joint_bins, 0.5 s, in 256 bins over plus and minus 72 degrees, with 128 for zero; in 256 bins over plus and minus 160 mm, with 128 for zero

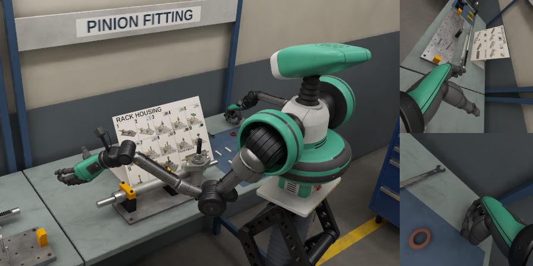R joints 40 45 -29 47 64 -44 -13, 586 -496 6, 1 6 -100, 100 -8 0, 3, tips 18 33 107, 18 58 108, 7 44 66, -10 41 60, -21 41 54. L joints 26 3 36 104 -1 -67 89, 565 509 248, 94 -16 -30, -2 -90 44, 96, tips 15 12 123, 21 -106 124, 4 -106 125, -13 -107 122, -28 -104 102. Torso joints 364. Base. Camera -492 1260 1091, 51 -71 -49, -78 -62 8

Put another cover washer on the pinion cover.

112 150 126 183 117 117 169 1 128 128 128 128 128 128 128 128 128 128 128 128 128 128 128 128 128 128 128 128 128 128 255 128 128 128 128 128 128 128 128 128 128 128 128 128 128 128 129 128 128 128
